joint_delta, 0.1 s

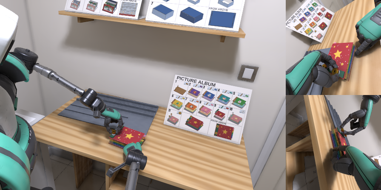R joints 43 17 -67 84 56 -34 -46, 477 123 0, 40 20 -89, 0 98 22, 0, tips 33 78 94, 29 110 122, 6 40 64, -10 37 59, -22 37 54. L joints 66 81 -89 125 35 -47 60, 433 278 67, 3 2 -100, -99 10 -2, 14, tips 16 -32 124, 24 -62 125, 5 -62 125, -10 -40 61, -21 -40 54. Torso joints 298. Base. Camera 171 -475 679, 42 78 -45, 89 -44 8

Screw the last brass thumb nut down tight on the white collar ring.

R501498500498498499501500t500500500i500499500m500500500r500500500l500500500 L515523492451694634182486t501480493i498510497m500510496r500500497l500500498 B500500500
